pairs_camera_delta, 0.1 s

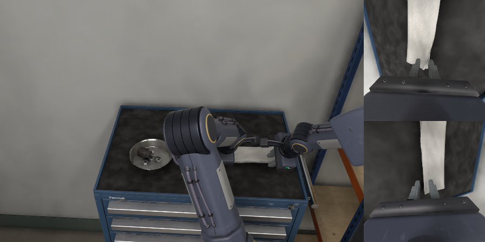R 306 133 1188, -18 38 91, -1 -92 39, 22. L 138 121 1199, -1 39 92, 1 92 -39, 22. Camera 891, 1 -77 -64

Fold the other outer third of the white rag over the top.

R: position x=+0 y=+0 z=+0 rotation rx=+0.1 ry=+0.0 rz=+0.0 grip=+1 | L: position x=+0 y=+0 z=+0 rotation rx=+0.1 ry=-0.1 rz=+0.1
